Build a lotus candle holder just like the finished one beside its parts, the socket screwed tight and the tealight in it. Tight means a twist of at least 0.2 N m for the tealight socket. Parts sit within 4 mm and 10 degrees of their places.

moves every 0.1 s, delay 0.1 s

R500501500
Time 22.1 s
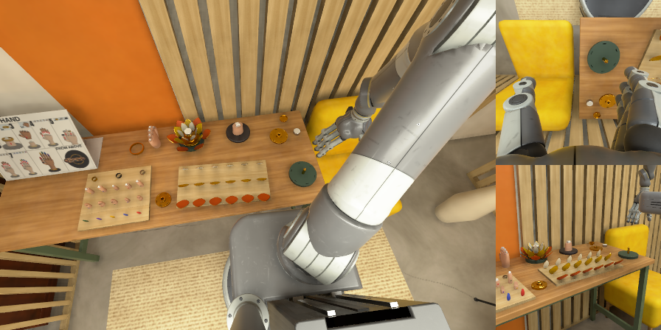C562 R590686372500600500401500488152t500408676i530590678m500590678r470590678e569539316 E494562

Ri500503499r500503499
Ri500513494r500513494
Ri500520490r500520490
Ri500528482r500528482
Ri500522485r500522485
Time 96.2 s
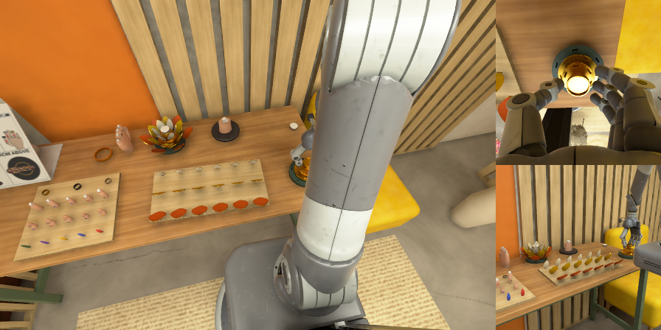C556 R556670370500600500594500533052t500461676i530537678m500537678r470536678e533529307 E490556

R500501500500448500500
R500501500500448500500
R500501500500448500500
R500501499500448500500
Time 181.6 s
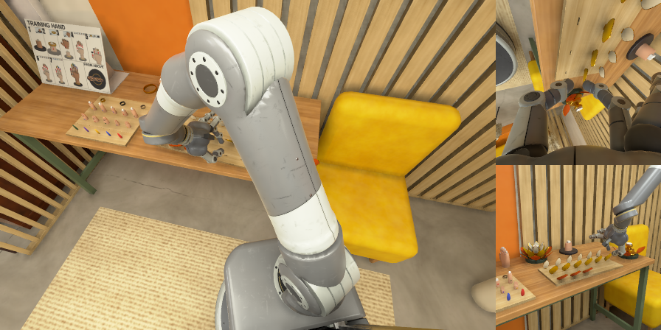C556 R465662381543576549503444583015t500480676i530624657m500518678r470624657e491541310 E490556

R441512493518497514500
R446513490515497514500
R457513490512497512500
R470512493508497509500
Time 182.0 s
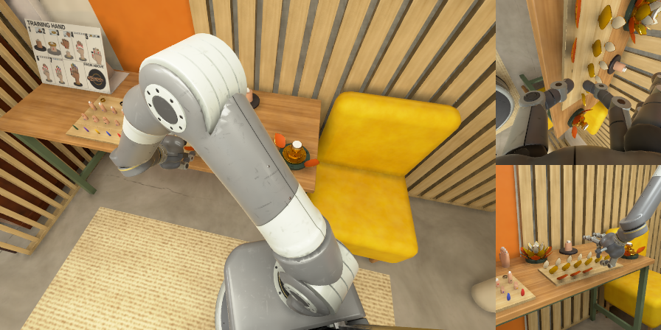C556 R440667378527568568515427567015t500480676i530624657m500518678r470624657e479546306 E490556

R486511500504498505500
R498511506501499502500
R501507506
R501503502
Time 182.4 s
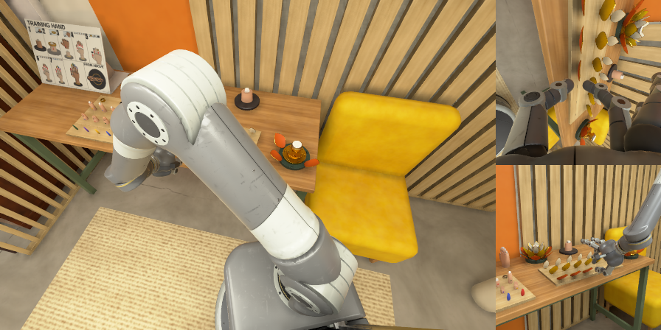C556 R434671379522565572518424563015t500480676i530624657m500518678r470624657e476549306 E490556

hold
hold
R503507506
R506512513500499501500
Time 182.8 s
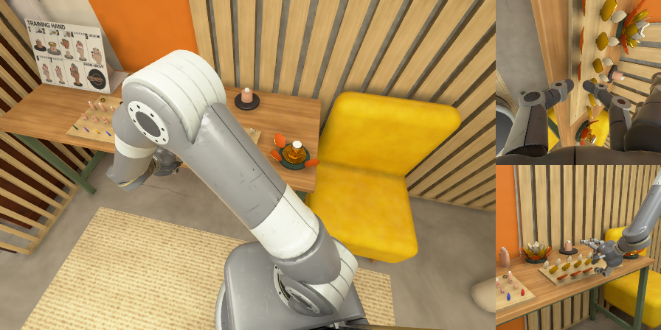C556 R435672380521565573518424563015t500480676i530624657m500518678r470624657e476550307 E490556

R506515517
R505514516t500504500m500497500
R504514513t500505500m500496500
R504511511m500496500e501506509
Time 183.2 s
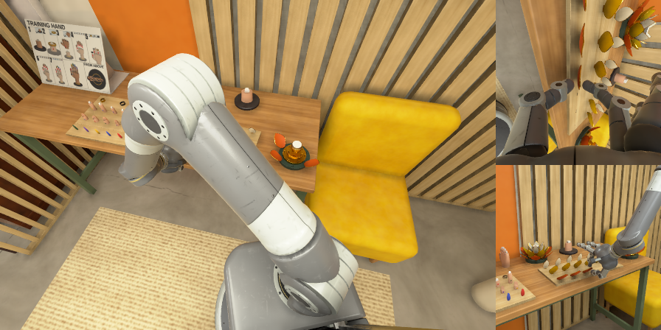C556 R437678387520566573518425563011t500482676i530624657m500516678r470624657e475553312 E490556

R502507507t500505500m500496500
Rt500505500m500496500
Rt500505500m500496500
Rt500505500m500496500
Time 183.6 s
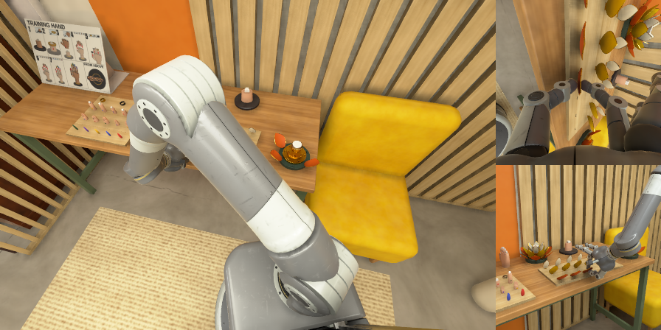C556 R437679389520566573518425563001t500487676i530624657m500512678r470624657e475555313 E490556

Rm500496500
Rt500502499i500500501m500497499
R501499500t500505497i500497503m500491496r500495504
R501490500t500508496i500493506m500486493r500493506
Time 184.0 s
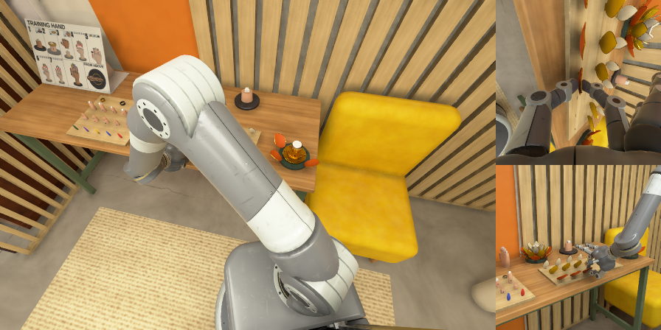C556 R438679389520566573518425563000t500489676i530624657m500510678r470623658e475554313 E490556

R501478501499500500500t500509496i500493506r500492506
R505465505495497498500t500509496i500492506m500486494r500492506
R511457510491493496500i500492506r500492506
R521464513486490495500i500492506r500492505
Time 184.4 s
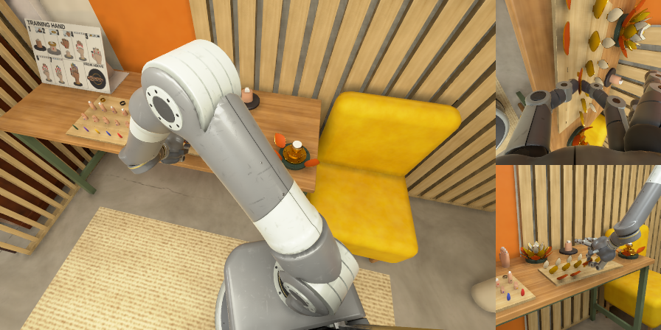C556 R440665391518570569513429569000t500489675i530615665m500509677r470614666e485545310 E490556

R528475514483487495500i500492505r500492505
R533482514483486495500i500492505m500487494r500492505
R535486512485485496500i500492505r500492505
R536490510485485497500i500492505r500492505
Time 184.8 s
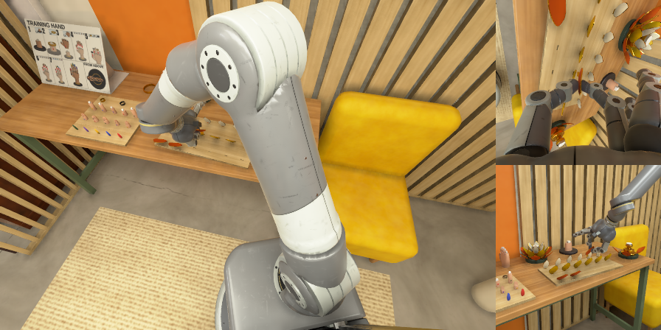C556 R453655396511584554491447584000t500489675i530605671m500509677r470604672e504536311 E490556

R538493509486485497500i500492504r500492504
R539495509487484498500
R540496507488484499500
R541496507488484500500i500496501r500497501
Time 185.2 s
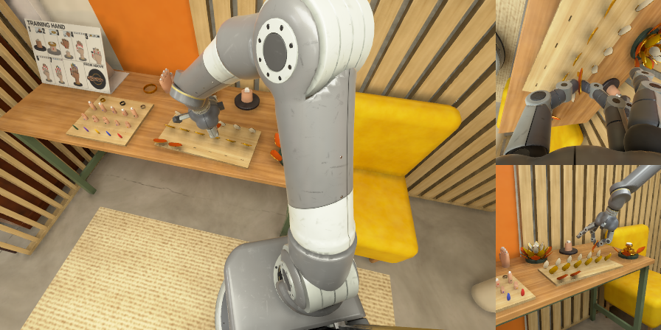C556 R470652400504592539468464588000t500489675i530597675m500509677r470596676e520532311 E490556

R542497506489483500500
R543498506490482501500e538500504
R543498505490482502500
R545499505491482504500
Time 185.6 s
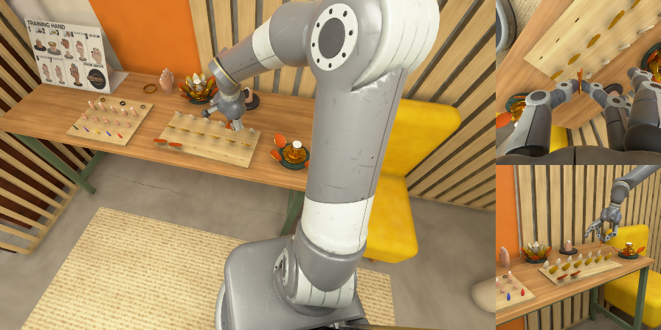C556 R488651402494597524445477580000t500489675i530594676m500509677r470594676e535532313 E490556

R545500504492482505500
R547500504493481505500
R550501503494480506500
R553502502495479508500
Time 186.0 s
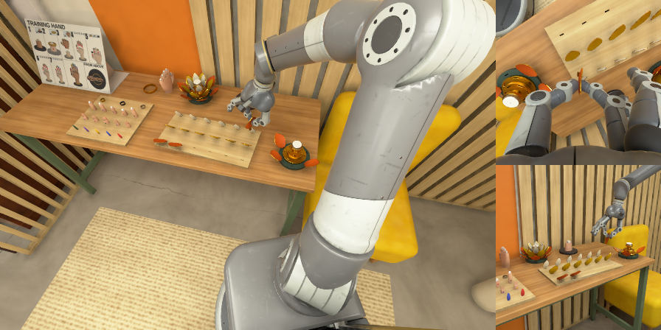C556 R509650403482598511425479562000t500489675i530594676m500509677r470594676e552535315 E490556

R556502501496478510500e552519503
R558502501497478511500e555524503
R561504500498477513500e555529503
R561506498500477516500
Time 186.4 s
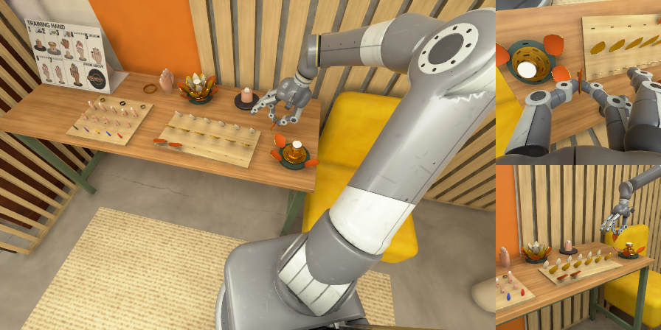C556 R534650403464593498412467534000t500489675i530594676m500509677r470594676e575546316 E490556

R561509496502477518500
R561511494503477519500
R559517492505478521500
R556525489506480522500
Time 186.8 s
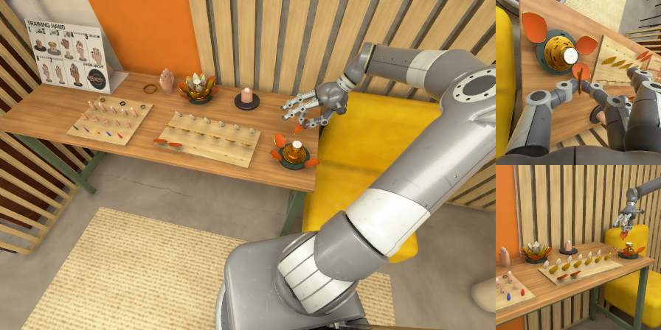C556 R559653401441580487419441500000t500489675i530594676m500509677r470594676e598566317 E490556

R545534488505484520500
R526542489503489514500
R509542492502494508500
R500532495
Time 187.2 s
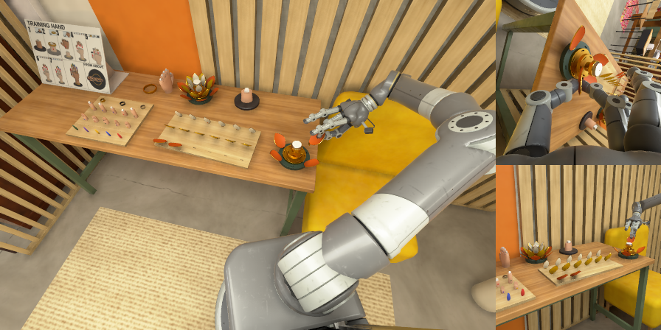C556 R572669396427566480437425482000t500489675i530594676m500509677r470594676e609587319 E490556

R498519498
R498509499
hold
hold
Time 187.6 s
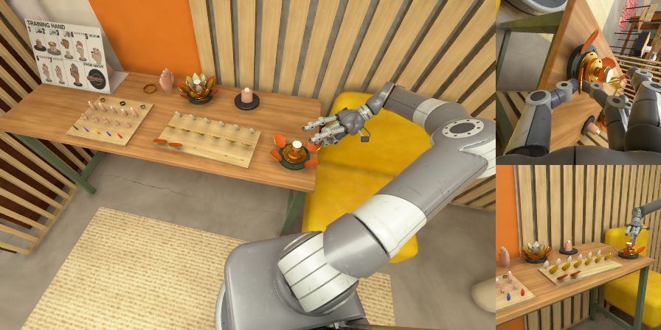C556 R572674396427566480437425482000t500489675i530594676m500509677r470594676e609589320 E490556

hold
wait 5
R502502501501499497500
R504503501503497495500
R501504501
